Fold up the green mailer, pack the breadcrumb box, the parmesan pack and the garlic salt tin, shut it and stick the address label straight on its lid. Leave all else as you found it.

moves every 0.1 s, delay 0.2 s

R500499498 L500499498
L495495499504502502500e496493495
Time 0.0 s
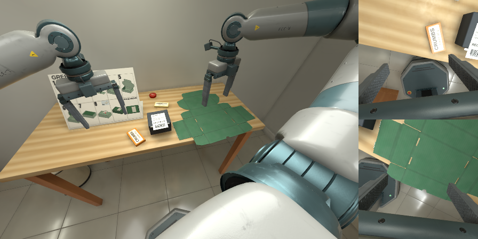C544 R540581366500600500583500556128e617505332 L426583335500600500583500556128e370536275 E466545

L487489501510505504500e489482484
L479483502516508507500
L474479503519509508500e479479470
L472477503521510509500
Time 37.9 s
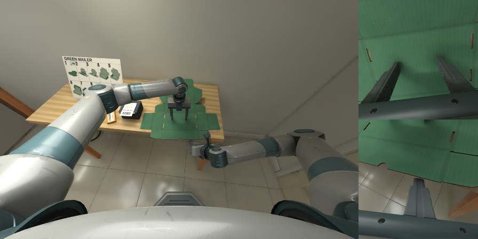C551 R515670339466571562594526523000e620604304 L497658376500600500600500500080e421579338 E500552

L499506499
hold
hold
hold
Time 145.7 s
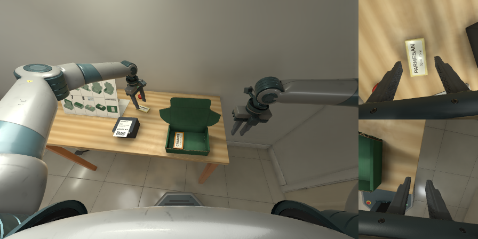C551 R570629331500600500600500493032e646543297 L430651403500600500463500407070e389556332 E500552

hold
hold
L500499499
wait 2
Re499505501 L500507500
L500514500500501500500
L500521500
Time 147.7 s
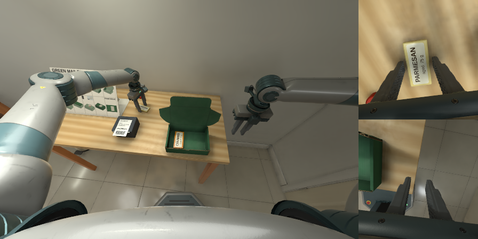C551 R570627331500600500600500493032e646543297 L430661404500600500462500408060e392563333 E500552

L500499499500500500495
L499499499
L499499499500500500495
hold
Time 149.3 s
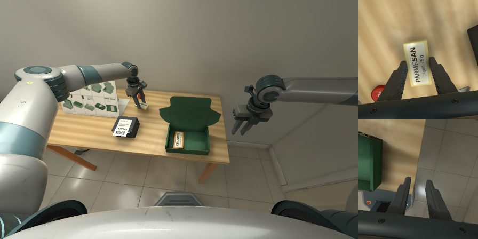C551 R570627331500600500600500493032e646543297 L431650401500600501463500407047e388557331 E500552

Re499504501 L515467449499494500500
L514479447499494500500e481483487
L513491444499495500500
L512494443499495499500
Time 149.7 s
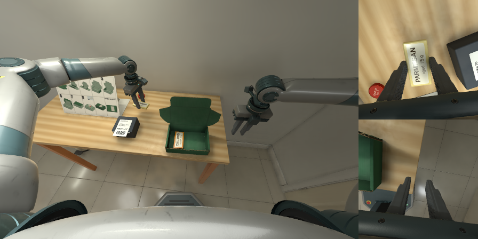C551 R570627331500600500600500493032e646543297 L436636387499600501470501405047e378547326 E500552

L513496442499495499500
L512497443499495499500e487495490
L512497443499494500500
L512497444499495500500
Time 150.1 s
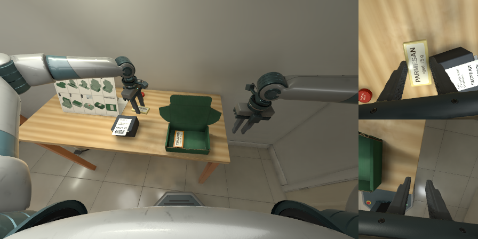C551 R570625331500600500600500493032e646542297 L440632370500600502475501403047e372543321 E500552

L512497444499495500500
L515497445499495500500
L529497452499495500500
L545498460499494500500e529499522
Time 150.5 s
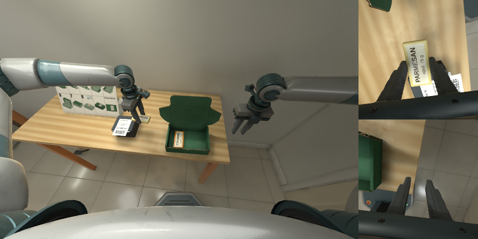C551 R570626331500600500600500493032e646542297 L443633355500600501480501402047e370542319 E500552

L558498467499494500500
L564499470499494500500
L566498470500494499500
L565499471500495499500e560502532
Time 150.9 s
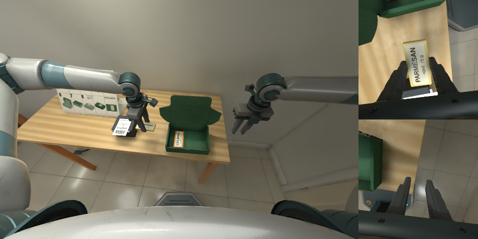C551 R570626331500600500600500493032e647542297 L455632342499600501486501401047e376542324 E500552

L562501477
L558504484
L556506490
L554507493
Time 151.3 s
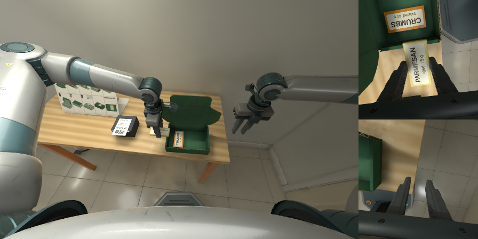C551 R570625331500600500600500493032e646542297 L475631334499600501492501400047e393542334 E500552

L552507493
L552507493
L551508493
L552508494e554508508
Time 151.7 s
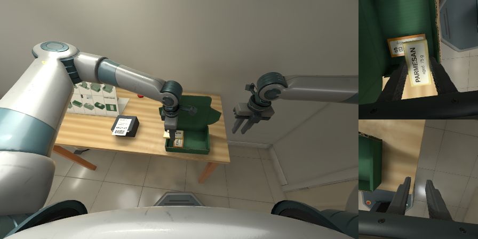C551 R570625331500600500600500493032e646542297 L494634331499600500492500400047e415545341 E500552

L552508495
L549507495
L536504496
hold
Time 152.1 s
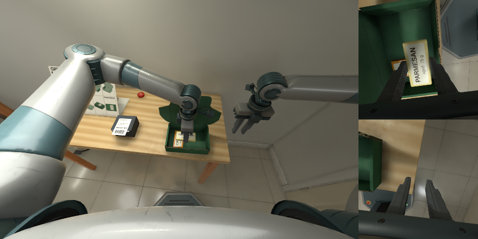C551 R570625331500600500600500493032e646542297 L508636330499600500492500400047e428547343 E500552

L507500498
hold
hold
hold
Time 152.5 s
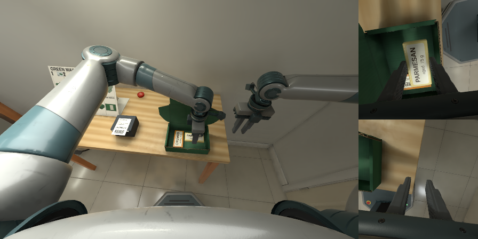C551 R570624331500600500600500493032e646541297 L517637329500600500492500400047e436548344 E500552

L500510499
L500520500
L499529500
L499532501
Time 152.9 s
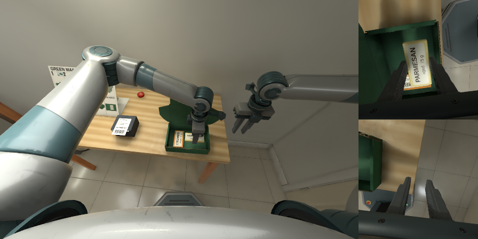C551 R570624331500600500600500493032e646542297 L517638329500600500492500400047e437550344 E500552

L499533500
L499532500
L499527499
L499521499
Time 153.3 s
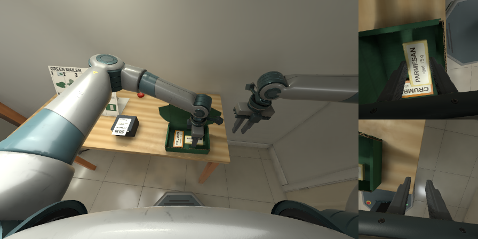C551 R570624331500600500600500493032e646542297 L517648329500600500492500400047e438557344 E500552

L499517499
L499514499500500500514
L499510499500500500509
hold
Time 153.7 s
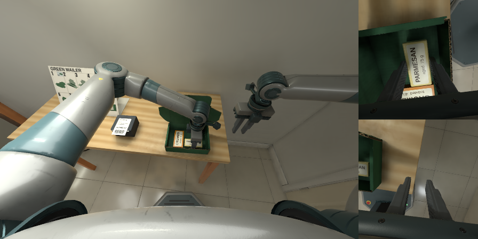C551 R570624331500600500600500493032e646541297 L517655329500600500492500400047e438561343 E500552

hold
hold
hold
hold
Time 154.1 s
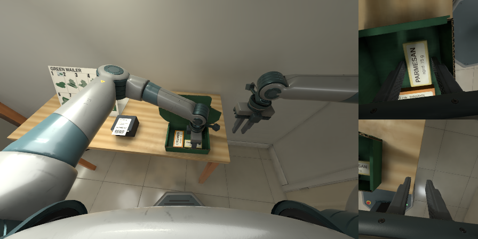C551 R570624331500600500600500493032e646542297 L517658330500600500492500400056e438563343 E500552

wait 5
L498484499e499488501
L498470499
L499457499
L499454499
L500452499
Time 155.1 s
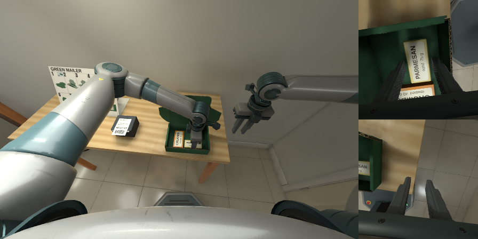C551 R570625331500600500600500493032e646542297 L517654330500600500492500400056e438561343 E500552

L497455500500498500523
L482464502501493500500e480474500
L464476504502486499500
L449485506502481499500
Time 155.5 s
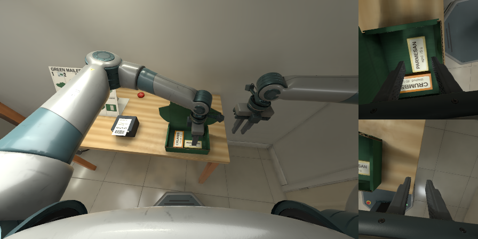C551 R570625331500600500600500493032e646542297 L516638330500600501494501400056e435550344 E500552

L442489506503479499500
L441490506503478499500
L442491506503477499500e443491488
L442491506503477500500
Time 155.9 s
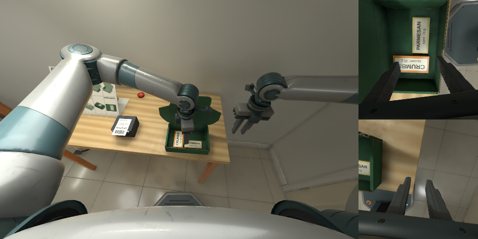C551 R570625331500600500600500493032e646542297 L501634332501600504515504401079e419546342 E500552

L442491508503477500500
L440493511503477499500
L438496515504477498500
L436499518504477498500
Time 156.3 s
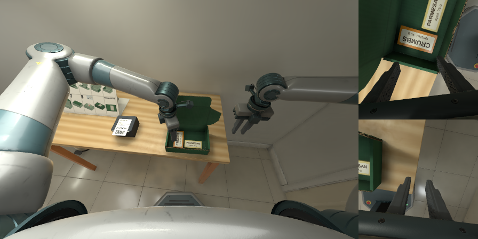C551 R570626331500600500600500493032e646542297 L485632334500600507536506407079e405544339 E500552

L435500519505477498500
L435500520505477498500e439501464
L435499520505477498500
L435499521505477498500
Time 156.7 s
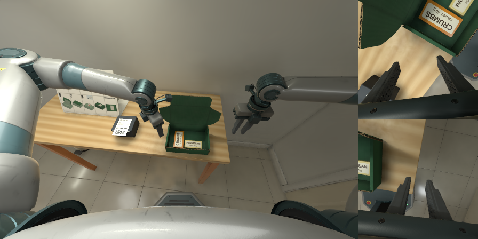C551 R570626331500600500600500493032e646542297 L463632340501599512560509421079e381545327 E500552

L437498522505477497500
L450499532506479497500
L464500543507481496500e479503481
Re499501502 L477501553508483496500
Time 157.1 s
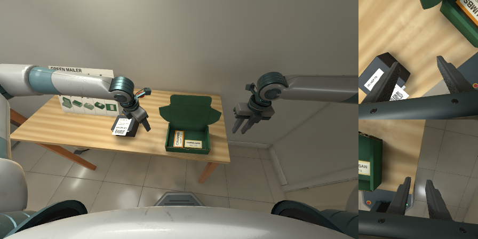C551 R570625331500600500600500493032e646542297 L444631348500598517578511438079e364545315 E500552

L482501558508484496500
L485502558508485496500
L485502558509485495500
L485502558509485495500e505507505
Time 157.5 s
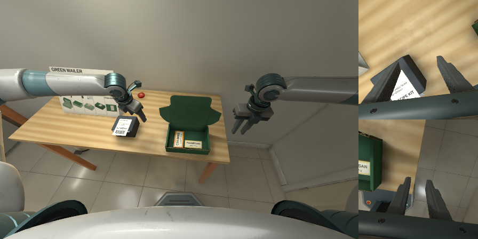C551 R570626331500600500600500493032e646543297 L438633362501597524587511452079e362546313 E500552

L485502558509485495500
L486501558509485495500
L486501558509484495500
L485501558509484495500
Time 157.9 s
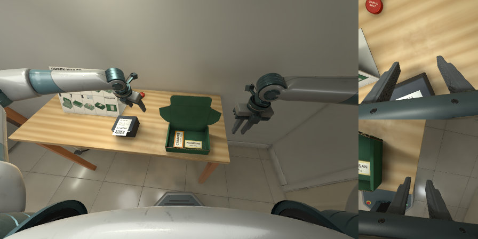C551 R570626331500600500600500493032e647543297 L434633381501595532594510468079e363549314 E500552

L484502558509485495500e514509513
Re499501501 L485507555508488496500
L486511553507490497500
L488514550506493497500
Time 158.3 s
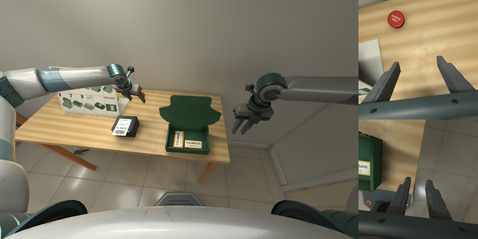C551 R570624331500600500600500493032e647542297 L428633401500591541599506486079e367551317 E500552

L488518548505494497500
L487519547505494497500
L487519547505494497500
L488518547505494497500
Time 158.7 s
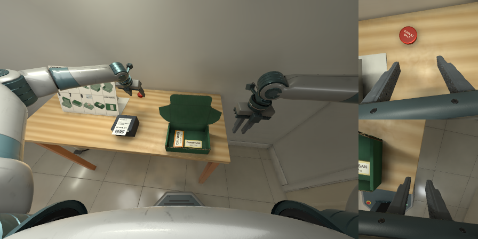C551 R570624331500600500600500493032e646542297 L425638415500589545600504493079e371554321 E500552

L489518545505495497500
L493513533504496498500
hold
hold
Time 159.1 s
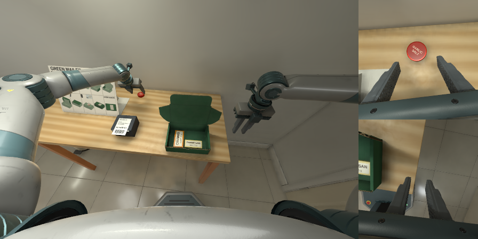C551 R570624331500600500600500493032e646541297 L421644429500588548600501500079e378560325 E500552

hold
hold
hold
hold
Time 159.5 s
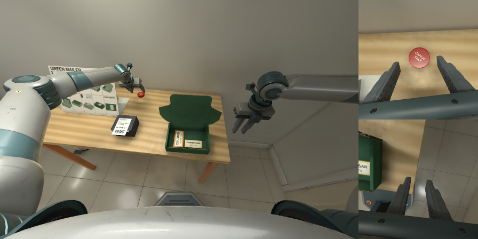C551 R570624331500600500600500493032e646541297 L420645432499587550600500501079e381562327 E500552

hold
L501499499
hold
L501499499
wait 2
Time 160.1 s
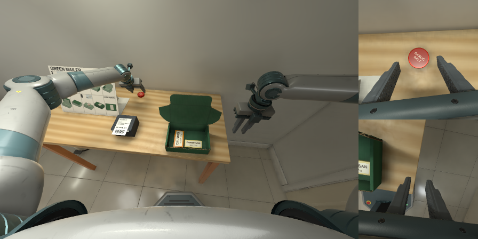C551 R570624331500600500600500493032e646541297 L420645432499587550600500501079e381562327 E500552

L500506502
L500514506e513508507
L500521509
L500524511
L500524511
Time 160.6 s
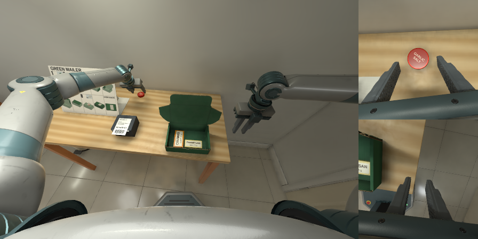C551 R570624331500600500600500493032e646541297 L421648434499587550600500501079e383564328 E500552

L501523510
L500517507
hold
hold
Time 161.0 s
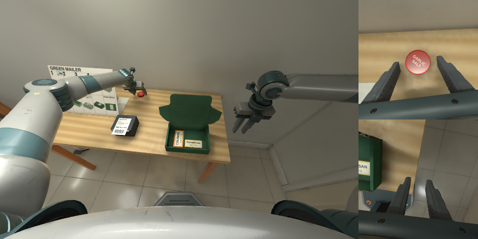C551 R570624331500600500600500493032e646541297 L421655438500587550600500501079e388568330 E500552

L499500499501500500495
hold
hold
L500498499500500500495
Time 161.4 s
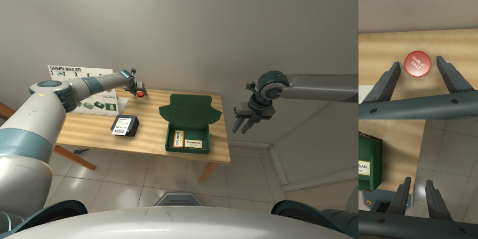C551 R570624331500600500600500493032e646541297 L421657438499587550600500501074e389569330 E500552

hold
L500498499500500500495
hold
L500499499500500500495
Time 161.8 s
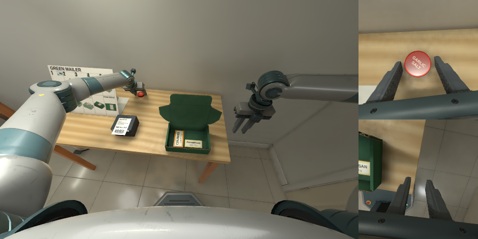C551 R570624331500600500600500493032e646541297 L421656438499586550600500501064e389569330 E500552

hold
L500499499500500500495
hold
L500499498500500500495
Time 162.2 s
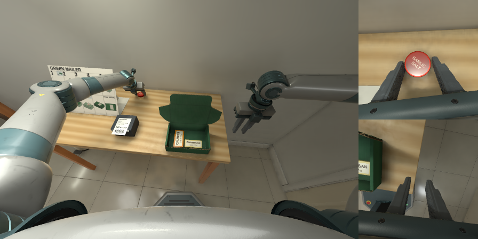C551 R570624331500600500600500493032e646541297 L421656438499587550600500501055e389569330 E500552

hold
L499499498500500500495
hold
L499499499
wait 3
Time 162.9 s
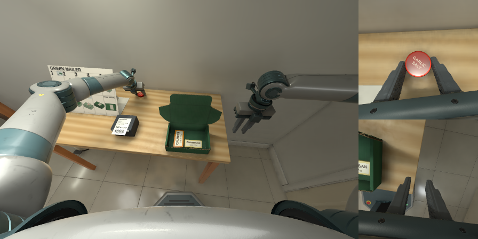C551 R570624331500600500600500493032e646541297 L421656438499587550600500501054e389569330 E500552

Re498496503 L501489495e500492500
L501478492
L502468490
L502465487
L504466479
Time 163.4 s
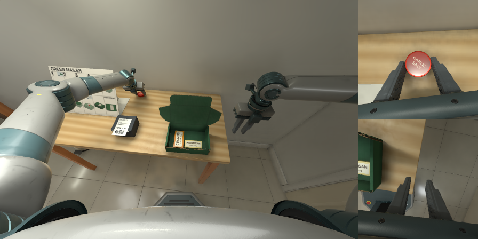C551 R570625331500600500600500493032e646542297 L421655437499586550600500501054e388569329 E500552

L506467470
L507469461e473479486
L508469458
L508469456
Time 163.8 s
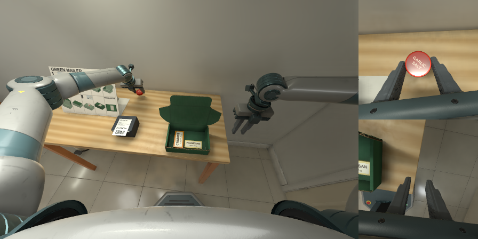C551 R570626331500600500600500493032e646542297 L422645431499586550600500501054e382563327 E500552

L510471455
L512478450
L515486444e479491484
L517492439
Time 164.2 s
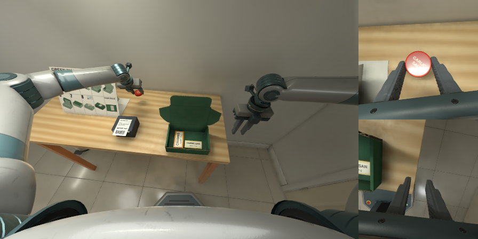C551 R570626331500600500600500493032e646542297 L425636418499586551600500501054e373557321 E500552

L518495437
L518496436
L517496436e487499488
Re499499502 L517497436
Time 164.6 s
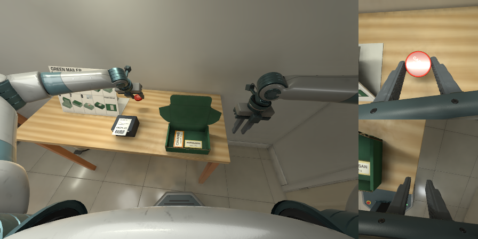C551 R570625331500600500600500493032e646542297 L430632400499586551600500501054e366554316 E500552

L517497436
L518497436
L518498436
L518497436
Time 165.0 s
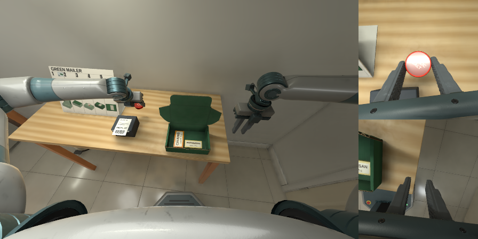C551 R570626331500600500600500493032e646542297 L436632378499586551600500501054e361554311 E500552

L518496437
L517496436
L520495439e510508509
L531496451499501500500
